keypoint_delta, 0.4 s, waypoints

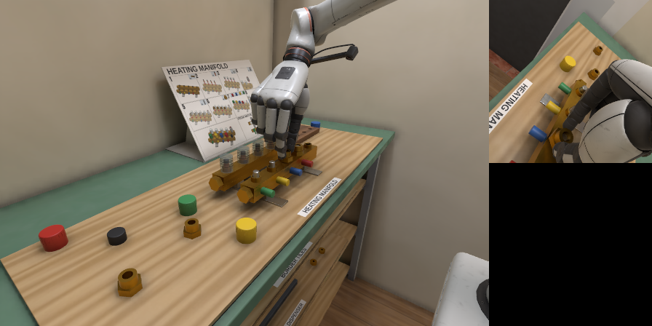R 93 223 585, 0 100 0, -56 0 -83, 7, tips 22 46 177, 22 87 179, 9 61 105, -14 57 94, -30 55 84. Base. Camera 321, -1 41 91, 100 2 0

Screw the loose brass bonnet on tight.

R501502499503500488497500516t502518493i503484493m500501493r500500493l501502493 B500500500
